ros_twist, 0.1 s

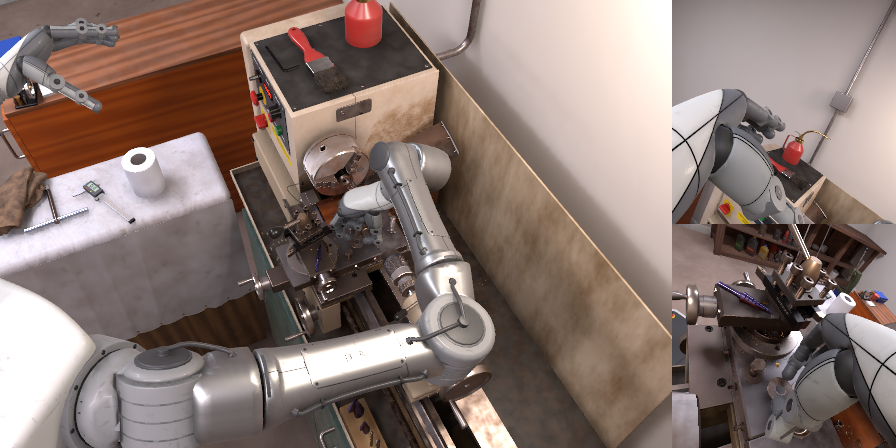R 600 -286 224, -12 -1 -99, -11 99 0, 10, tips 17 33 122, 18 71 124, 7 47 76, -11 44 68. L 488 84 642, 37 -85 -37, -91 -27 -31, 104, tips 9 10 133, 25 -112 135, 7 -113 135, -11 -113 131. Camera -83 -548 1252, 55 25 -80, 37 -93 -3

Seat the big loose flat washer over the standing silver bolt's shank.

right_twist: {linear: {x: 0.004, y: 0.001, z: 0.121}, angular: {x: 0.01, y: 0.00, z: -0.13}}
right_gripper: {position: 0.000}
right_thumb: {thumb_x: 0.000, thumb_y: 0.000, thumb_z: 0.000}
right_index: {index_x: 0.000, index_y: 0.000, index_z: 0.000}
right_middle: {middle_x: 0.000, middle_y: 0.000, middle_z: 0.000}
right_ring: {ring_x: 0.000, ring_y: 0.005, ring_z: -0.013}
left_twist: {linear: {x: -0.003, y: 0.003, z: 0.001}, angular: {x: 0.00, y: 0.00, z: 0.00}}
left_gripper: {position: 0.104}
left_thumb: {thumb_x: 0.000, thumb_y: 0.000, thumb_z: 0.000}
left_index: {index_x: 0.000, index_y: 0.000, index_z: 0.000}
left_middle: {middle_x: 0.000, middle_y: 0.000, middle_z: 0.000}
left_ring: {ring_x: 0.000, ring_y: 0.000, ring_z: 0.000}
